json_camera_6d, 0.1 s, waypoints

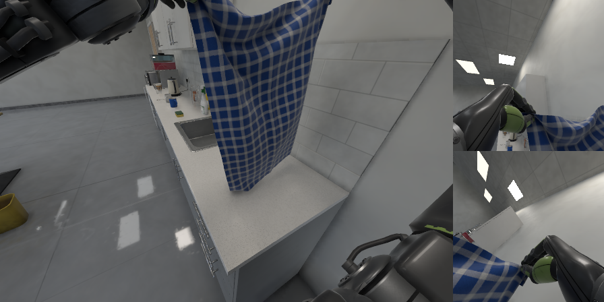R 273 -435 389, -10 -15 98, -25 -95 -17, 0, tips 18 42 124, 22 52 126, 6 47 126, -13 47 122, -27 49 109. L -66 -295 280, 42 -28 87, 36 92 12, 0, tips 13 -41 124, 22 -50 126, 5 -47 125, -12 -47 122, -28 -49 110. Head -28 33. Camera 524, 0 -84 -55
{"right": {"position": [0.273, -0.435, 0.389], "rotation": [-0.964, 0.260, -0.057, -0.247, -0.954, -0.170], "gripper": 0.000, "thumb": [0.018, 0.042, 0.124], "index": [0.022, 0.052, 0.126], "middle": [0.006, 0.047, 0.126], "ring": [-0.013, 0.047, 0.122], "little": [-0.027, 0.049, 0.109]}, "left": {"position": [-0.066, -0.295, 0.280], "rotation": [0.835, -0.260, -0.485, 0.359, 0.925, 0.124], "gripper": 0.000, "thumb": [0.013, -0.041, 0.124], "index": [0.022, -0.050, 0.126], "middle": [0.005, -0.047, 0.125], "ring": [-0.012, -0.047, 0.122], "little": [-0.028, -0.049, 0.110]}, "head": [-0.488, 0.577]}

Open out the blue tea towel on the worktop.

{"right": {"position": [0.292, -0.416, 0.422], "rotation": [-0.992, 0.113, -0.055, -0.107, -0.989, -0.100], "gripper": 0.000, "thumb": [0.020, 0.077, 0.104], "index": [0.019, 0.028, 0.115], "middle": [0.005, 0.037, 0.119], "ring": [-0.013, 0.047, 0.122], "little": [-0.028, 0.049, 0.109]}, "left": {"position": [-0.061, -0.310, 0.274], "rotation": [0.904, -0.189, -0.383, 0.267, 0.951, 0.159], "gripper": 0.000, "thumb": [0.020, -0.078, 0.103], "index": [0.018, -0.028, 0.114], "middle": [0.005, -0.037, 0.120], "ring": [-0.012, -0.047, 0.122], "little": [-0.027, -0.049, 0.110]}, "head": [-0.486, 0.595]}
